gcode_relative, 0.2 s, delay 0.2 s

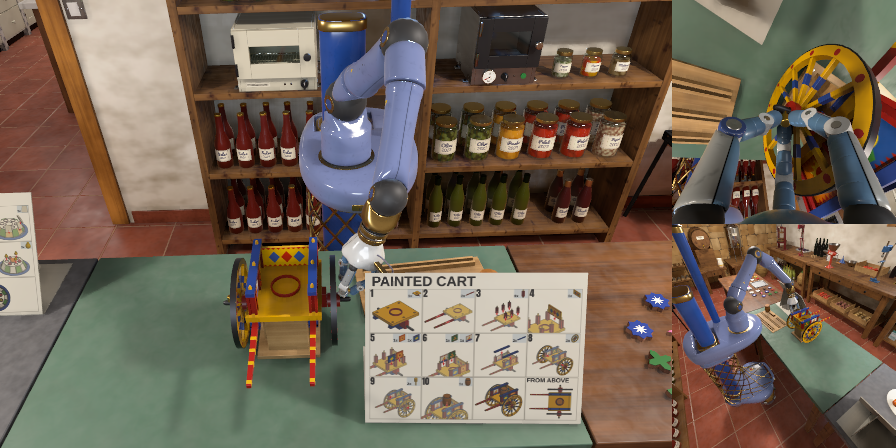R 530 -16 138, 0 -31 -95, 0 -95 31, 7, tips 0 -11 146, 12 8 145, -8 5 146. Base. Camera 1361 -47 937, -80 1 -60, 3 100 -2

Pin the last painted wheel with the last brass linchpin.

G91 G1 X-0.4 Y-1.6 Z-3.9 A-1.4 B0.0 C0.0 S0.0
